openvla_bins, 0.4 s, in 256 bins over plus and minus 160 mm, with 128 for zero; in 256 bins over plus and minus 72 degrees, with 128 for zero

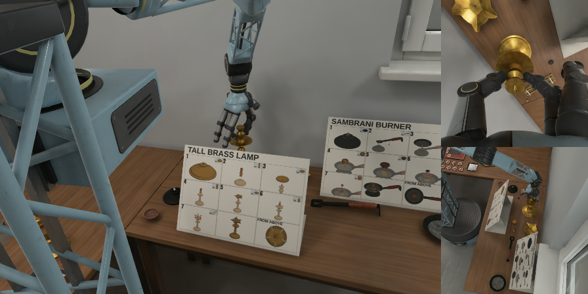R 80 -59 1278, 7 87 50, -79 36 -51, 31, tips 0 -27 176, 30 103 173, 0 27 178, -30 98 175. Camera 805, -7 -86 -50

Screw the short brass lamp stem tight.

128 128 127 133 182 160 26 128 128 128 128 128 127 128 128 128 128 128 127
